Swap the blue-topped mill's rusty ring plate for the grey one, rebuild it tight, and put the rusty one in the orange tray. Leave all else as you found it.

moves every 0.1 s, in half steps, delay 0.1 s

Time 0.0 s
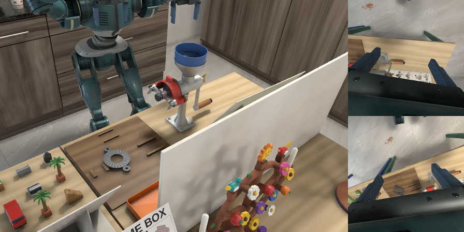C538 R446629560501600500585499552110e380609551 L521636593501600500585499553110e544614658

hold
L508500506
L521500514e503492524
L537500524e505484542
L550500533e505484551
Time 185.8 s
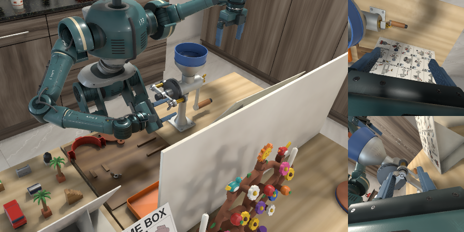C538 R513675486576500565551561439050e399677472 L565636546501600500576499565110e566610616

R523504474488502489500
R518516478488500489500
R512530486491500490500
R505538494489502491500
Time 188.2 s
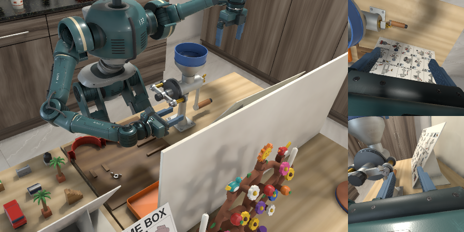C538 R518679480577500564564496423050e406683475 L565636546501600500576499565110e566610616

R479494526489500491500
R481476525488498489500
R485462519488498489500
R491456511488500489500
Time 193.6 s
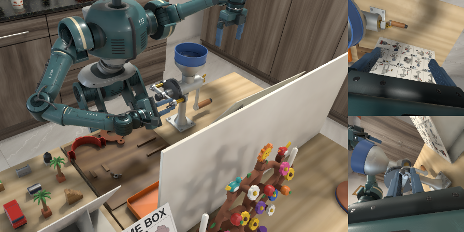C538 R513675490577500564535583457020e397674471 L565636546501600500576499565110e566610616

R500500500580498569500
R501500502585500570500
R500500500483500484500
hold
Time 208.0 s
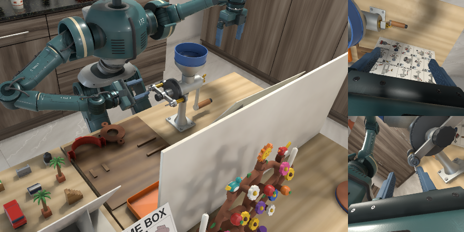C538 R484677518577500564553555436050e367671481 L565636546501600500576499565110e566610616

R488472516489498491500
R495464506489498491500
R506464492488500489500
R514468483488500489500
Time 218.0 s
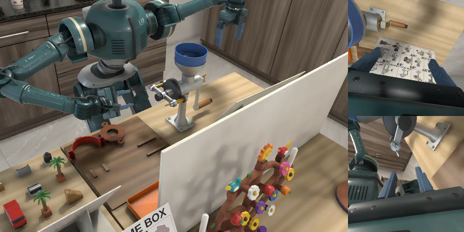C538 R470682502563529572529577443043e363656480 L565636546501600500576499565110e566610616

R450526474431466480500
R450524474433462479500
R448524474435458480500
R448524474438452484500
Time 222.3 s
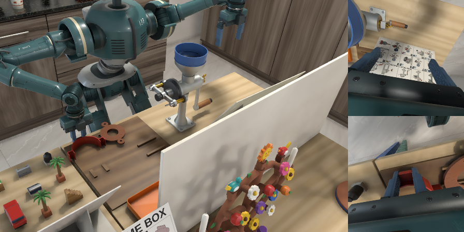C538 R423721478501600499577500564027e351645489 L565636546501600500576499565110e566610616

hold
R500488500500500500493
R500466500500500500504
R503438501502502499500
R507410502506506498500
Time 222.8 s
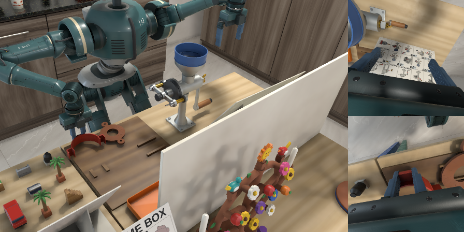C538 R423716478501600499577500564027e351644489 L565636546501600500576499565110e566610616

R525404507517518493500
R552414513534534483500
R570426516547546475500
R579436517550550474500
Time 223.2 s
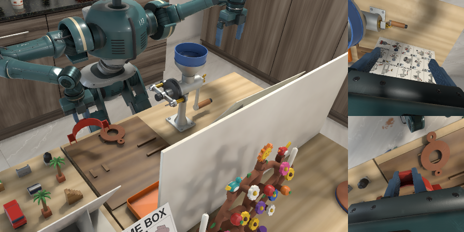C538 R431696480512598516587482546027e351643489 L565636546501600500576499565110e566610616

R583438518551552476500
R585438517554550477500
R585436517558548478500e523512478
R586434519561544481500
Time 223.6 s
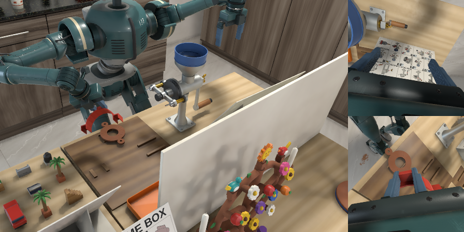C538 R449681484540581544590456499027e356647484 L565636546501600500576499565110e566610616

R586432519565538486500
R586432519568534489500
R586430519570532491500
R586430519572528490500
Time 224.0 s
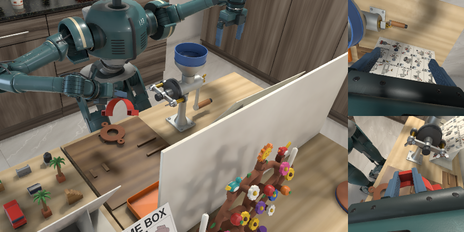C538 R468666488561548562579461452027e363652479 L565636546501600500576499565110e566610616

R584430520571522493500
R587432523569520493500
R587444529556518493500e547526481
R581464540536512495500e551524482
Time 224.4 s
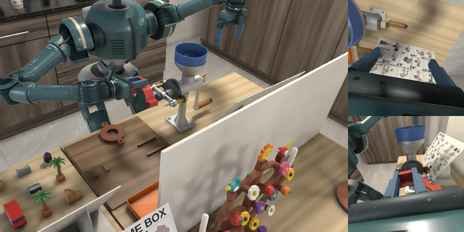C538 R487651493574510567567491427027e373660474 L565636546501600500576499565110e566610616

R574480548518508497500e555522483
R569492554e562514483
R562502550500500500500e560508483
R554512546e555508487
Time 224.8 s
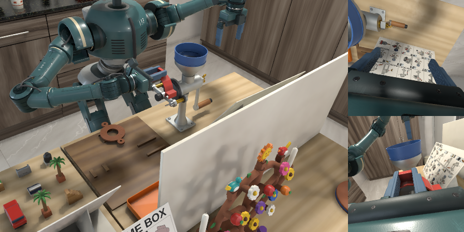C538 R504647503577500564564500423027e386664470 L565636546501600500576499565110e566610616

R538522534e538512494
R517532516e513516502
R504530505e499514504
hold
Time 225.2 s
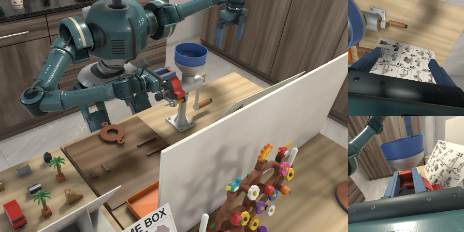C538 R511652509577500564564500423027e395667468 L565636546501600500576499565110e566610616

hold
hold
R500502500
R500504500
R500506500
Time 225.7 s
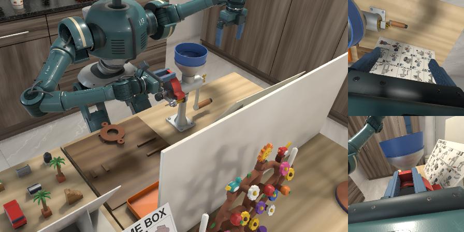C538 R511653509577501564564499423027e395667469 L565636546501600500576499565110e566610616

R500508500
R500510500
R500510500
R502514499
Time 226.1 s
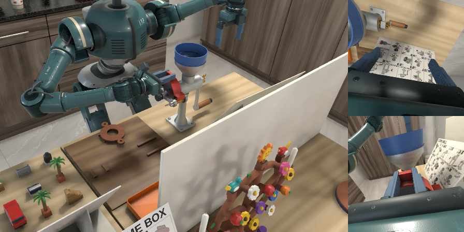C538 R511654509576500564564500424027e394668469 L565636546501600500576499565110e566610616

R500500500
hold
hold
R500500500502500499500
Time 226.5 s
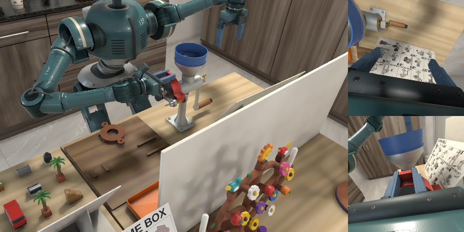C538 R511655509577501564564499423027e394668469 L565636546501600500576499565110e566610616

hold
hold
hold
R500502500
hold
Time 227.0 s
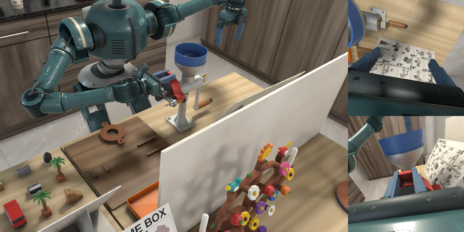C538 R511655509577500564564500423027e394669469 L565636546501600500576499565110e566610616

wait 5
R500498500
R500500500
R500506500
R500510500
R500510500
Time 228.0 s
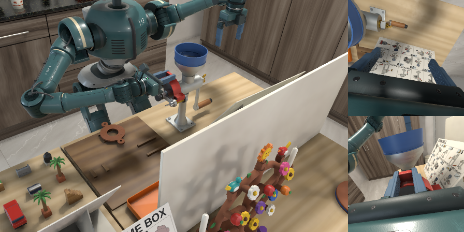C538 R511655509577500564564500423027e394669469 L565636546501600500576499565110e566610616

R500510500
R500510500
R500510500
R500510500
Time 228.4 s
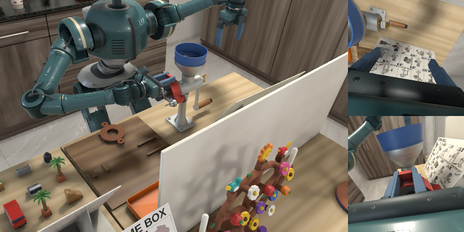C538 R511658509577500564564500423027e394670470 L565636546501600500576499565110e566610616

R500510500
R501510502
R501510502
R500500500
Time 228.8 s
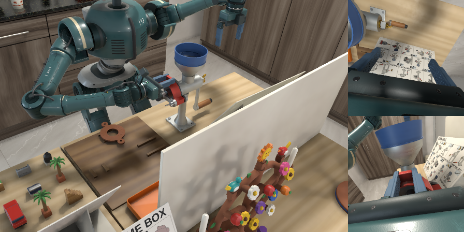C538 R511659509577500564564500423027e394671470 L565636546501600500576499565110e566610616

hold
hold
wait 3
R500500500500500500540
R497500499500500500540
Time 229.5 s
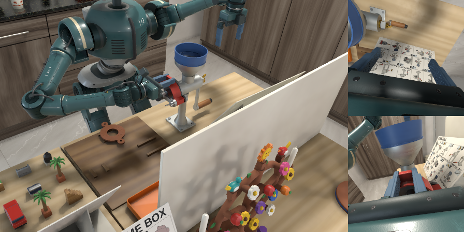C538 R511659509577500564564500423027e394671470 L565636546501600500576499565110e566610616

R495500497500500500540
R492500494500500500540
R480500483500500500540
R465502469500500500540
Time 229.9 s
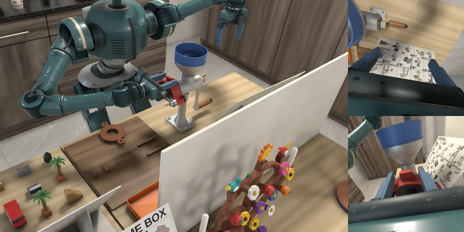C538 R510659508577500564564500423059e393671470 L565636546501600500576499565110e566610616

R446504456499502503540
R431510448496502508534
R429532459486508528500
R428558472476514551500
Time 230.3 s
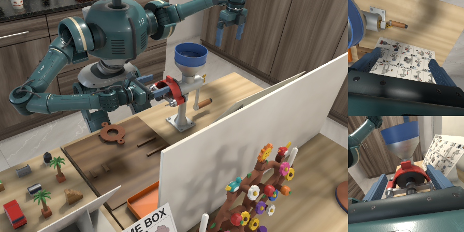C538 R498660499577503563563500423095e381668473 L565636546501600500576499565110e566610616

R433572485472518563500
R437576492468520566500
R435576493467520569500
R432574492467522569500
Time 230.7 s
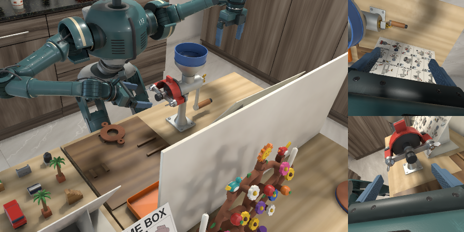C538 R483675495573547549551509414110e368653476 L565636546501600500576499565110e566610616

R432572490469522568500
R432570490469522568500
R429568489467522569500
R430566490468520566500e560504471
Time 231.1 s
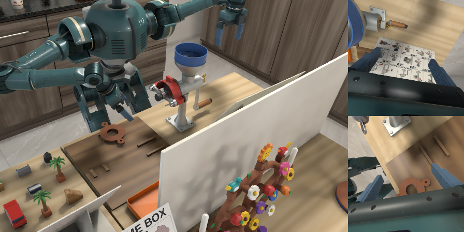C538 R468691494543587523531509405110e370650474 L565636546501600500576499565110e566610616

R439574494474518556500e555512474
R455580497481512541500e547522483
R475570501491506524500e529526491
R492550500497502509500e516518497
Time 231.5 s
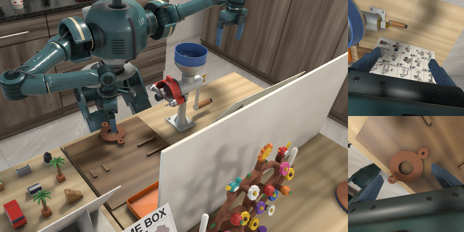C538 R455707492505600501516500401110e381653470 L565636546501600500576499565110e566610616

R500524500
R501506502
hold
hold
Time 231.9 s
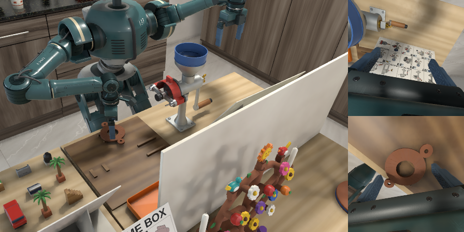C538 R454714492500600499515499401110e382655469 L565636546501600500576499565110e566610616

R500514500
R500528500
R501530502
R501524502
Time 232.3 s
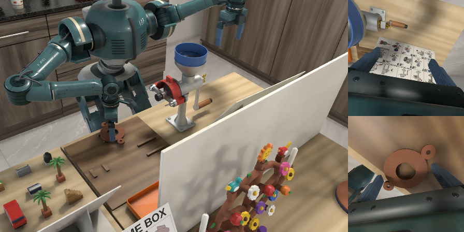C538 R454718492500600499515499401110e382656469 L565636546501600500576499565110e566610616

R500516500
hold
hold
hold
R500498500500500500492
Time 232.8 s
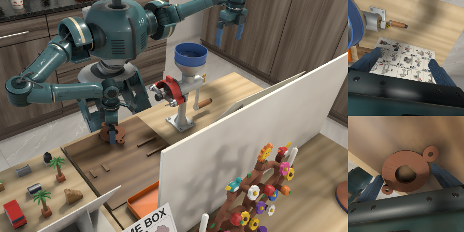C538 R454720492500600499515499401110e383658470 L565636546501600500576499565110e566610616

hold
R500500500500500500492
hold
R500500500500500500492
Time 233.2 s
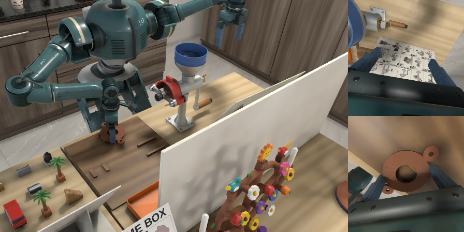C538 R454720493500600499515499401099e383658470 L565636546501600500576499565110e566610616

hold
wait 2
R500490500
R500468500
R504440492500494500500
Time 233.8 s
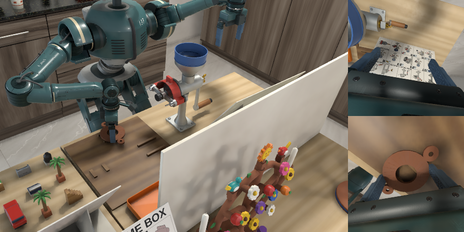C538 R454720493500600499515499401098e383657469 L565636546501600500576499565110e566610616

R513412481500486500500
R529420459500468500500
R549452435501444502500
R560480418499428503500
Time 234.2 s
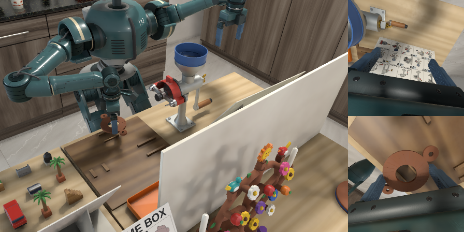C538 R457704488501600500528500404098e384652468 L565636546501600500576499565110e566610616

R565494413498424501500
R564502411500422500500e551494488
R564504411500422500500
R566506410497424499500
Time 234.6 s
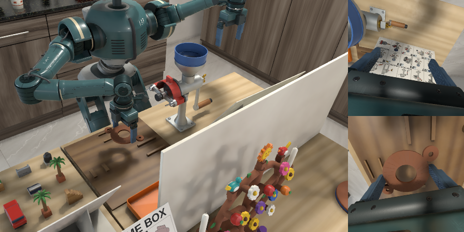C538 R471702470500600501575501434098e396651465 L565636546501600500576499565110e566610616

R566508410497424499500
R564510411500422500500
R564512411500422500500
R562512416498426501500
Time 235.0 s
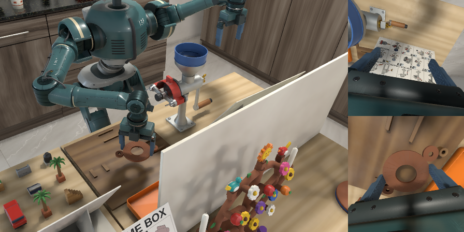C538 R485704450500600501599500487098e411651464 L565636546501600500576499565110e566610616

R558512419497430499500
R550510432499442498500
R537506451500456500500
R524502469498472501500
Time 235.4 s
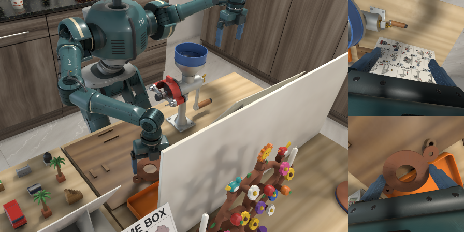C538 R497707433500600501593499537098e430651467 L565636546501600500576499565110e566610616

R510500486
hold
hold
hold
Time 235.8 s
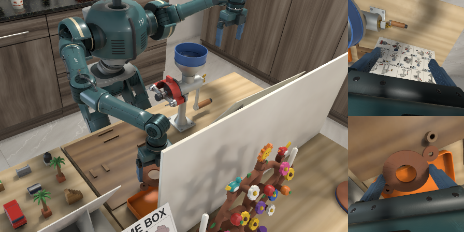C538 R500707429500600500588500548098e437651470 L565636546501600500576499565110e566610616

B504500500
B515500500
B530500500
B540500500
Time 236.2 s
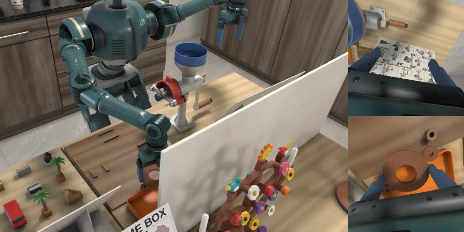C538 R501707427500600500588500548098e438651467 L566636544501600500576499565110e567610614

B540500500
B528500500
B511500500
hold
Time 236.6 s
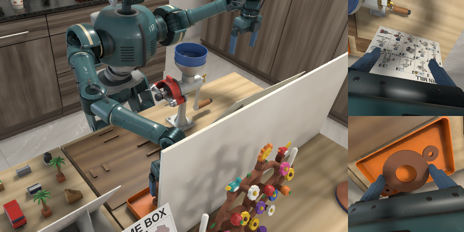C538 R512708414500600500588500548098e449651455 L577637531501600501576499565110e578610601

hold
hold
hold
hold
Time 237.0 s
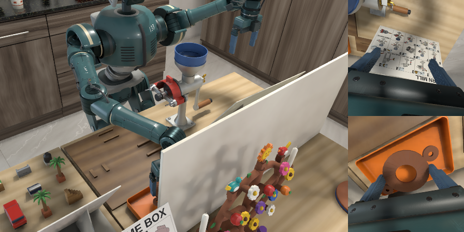C538 R512707415500600500588500548098e448651455 L577636532501600501576499565110e578610602

hold
hold
R500516500500504500500
R502534499500506500500
R502546499500504500500
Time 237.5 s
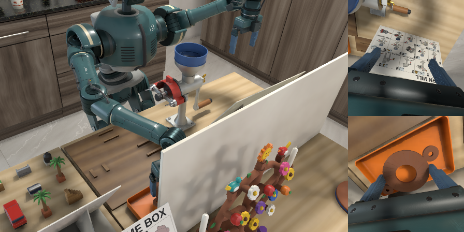C538 R512708415500600500588500547098e449652455 L577636532501600500576499565110e578610601

R500546500500502500500
R500542500
R500532500
R500516500
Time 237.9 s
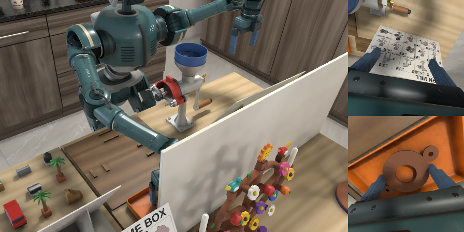C538 R512719414500600500589500545098e451657457 L577636531501600500576499565110e578610601

hold
R501496502
hold
hold
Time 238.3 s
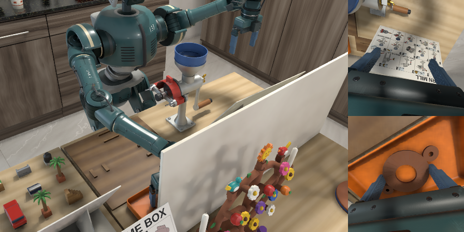C538 R512721414500600500589500545098e451658457 L577636532501600500576499565110e578610601

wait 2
R500500500
R500502500
R500504500
R500506500
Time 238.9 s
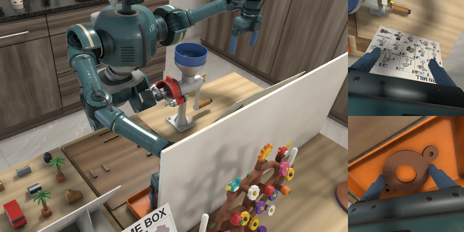C538 R512722414500600500589500545098e451658457 L577636532501600500576499565110e578610601

R500508500
R500498500
hold
hold
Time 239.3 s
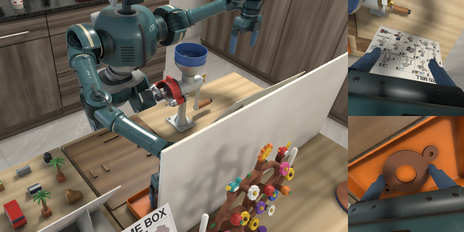C538 R512722414501600500589499545098e451658457 L577636531501600500576499565110e578610601

hold
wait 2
R498500501500500500514
hold
hold
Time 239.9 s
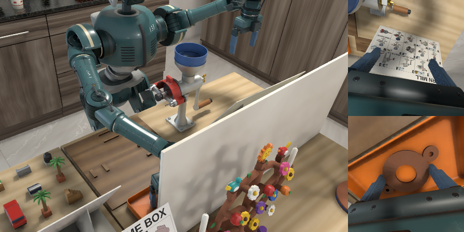C538 R512722414501600500589499545100e451658457 L577636532501600500576499565110e578610601

hold
R500494500
R500474500
R499448503
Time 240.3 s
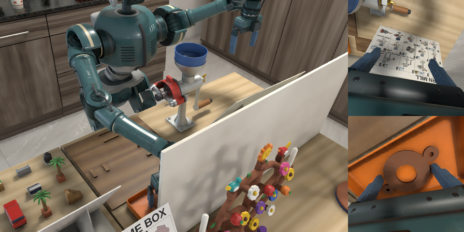C538 R512721414500600500589500545110e451658457 L577636532501600500576499565110e578610601

R494420508
R483402518
R463412541
R448428560
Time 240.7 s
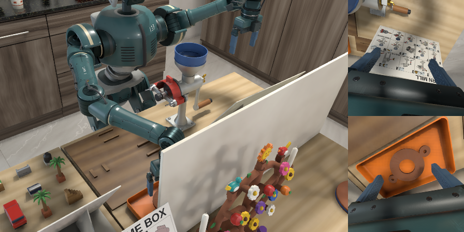C538 R511706417501600500589500545110e445651454 L577636532501600500576499565110e578610601

R440442569500502500500
R442450568
R456466554501500502500
R471480534
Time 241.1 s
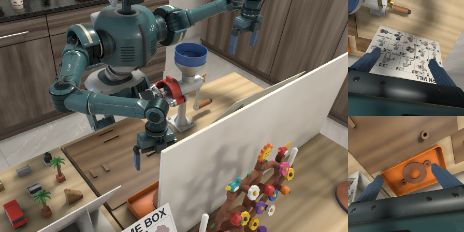C538 R498692431501600499590500544110e426646450 L577636532501600500576499565110e578610601

R488492516
hold
hold
hold
